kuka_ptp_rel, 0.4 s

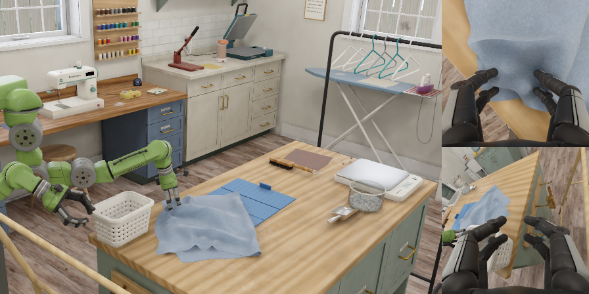R joints -51 -42 94 73 12 -80 158, 445 180 1084, 66 53 -53, 28 -83 -48, 28, tips 19 -22 146, 18 22 147, -18 22 147, -18 -22 147. L joints 57 6 69 36 38 -117 122, 376 665 926, 12 23 -97, 76 -64 -5, 59, tips 18 38 147, 18 -37 147, -18 -38 147, -18 42 147. Torso joints 688. Camera 1706 -711 1924, -58 73 -36, 77 64 5

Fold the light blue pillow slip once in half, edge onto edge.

R: GRIP(28.3)
L: PTP_REL {A1 0.03, A2 0.71, A3 0.42, A4 -0.62, A5 0.43, A6 -0.76, A7 0.39}
L: GRIP(59.4)
L: SET_ring({ring_x 0.0, ring_y -1.4, ring_z 0.1})
